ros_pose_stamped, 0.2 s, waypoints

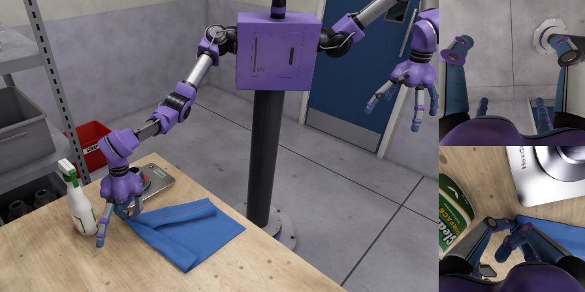R 730 -528 27, 10 -4 -99, 22 97 -1, 1, tips 0 -4 175, -25 0 113, -1 16 180, -140 0 160. L 444 405 299, 0 0 -100, 0 -100 0, 195, tips 0 110 179, 110 0 179, 0 -110 179, -110 0 179. Camera 1447 -177 816, -82 -4 -57, -5 100 0
right_pose: {position: {x: 0.7304, y: -0.5284, z: 0.0266}, orientation: {x: 0.112, y: 0.992, z: -0.013, w: 0.050}}
right_gripper: {position: 0.0007}
right_thumb: {thumb_x: 0.0000, thumb_y: -0.0040, thumb_z: 0.1752}
right_index: {index_x: -0.0253, index_y: 0.0000, index_z: 0.1131}
right_middle: {middle_x: -0.0008, middle_y: 0.0163, middle_z: 0.1795}
right_ring: {ring_x: -0.1404, ring_y: 0.0000, ring_z: 0.1604}
left_pose: {position: {x: 0.4440, y: 0.4055, z: 0.2994}, orientation: {x: -1.000, y: 0.000, z: 0.000, w: 0.000}}
left_gripper: {position: 0.1954}
left_thumb: {thumb_x: 0.0000, thumb_y: 0.1098, thumb_z: 0.1788}
left_index: {index_x: 0.1099, index_y: 0.0000, index_z: 0.1788}
left_middle: {middle_x: 0.0000, middle_y: -0.1099, middle_z: 0.1788}
left_ring: {ring_x: -0.1099, ring_y: 0.0000, ring_z: 0.1788}

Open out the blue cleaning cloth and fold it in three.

right_pose: {position: {x: 0.7307, y: -0.5278, z: 0.0271}, orientation: {x: 0.113, y: 0.992, z: -0.013, w: 0.051}}
right_gripper: {position: 0.0000}
right_thumb: {thumb_x: 0.0000, thumb_y: 0.0025, thumb_z: 0.1709}
right_index: {index_x: -0.0254, index_y: 0.0000, index_z: 0.1128}
right_middle: {middle_x: 0.0002, middle_y: 0.0044, middle_z: 0.1734}
left_pose: {position: {x: 0.4440, y: 0.4056, z: 0.2994}, orientation: {x: -1.000, y: 0.000, z: 0.000, w: 0.000}}
